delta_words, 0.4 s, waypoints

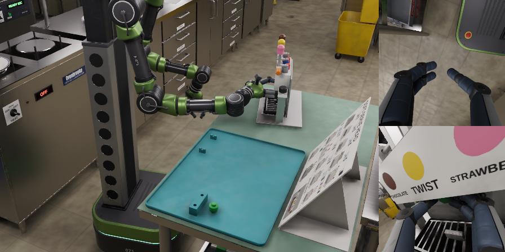R 386 768 1617, 98 -6 20, 21 29 -93, 19, tips 0 -14 145, 12 24 146, -12 20 145. L 44 1095 1943, 19 98 -4, -96 19 20, 20, tips 0 19 145, 12 -18 147, -12 -18 147. Base. Camera 1772, 0 51 86, 100 0 0

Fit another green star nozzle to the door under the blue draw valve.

R right 1 up 2 away 1 close 15t500505498i500489497m500500500 L right 0 tipaway 0 open 1t500500500i500500500m500500500 B500500500
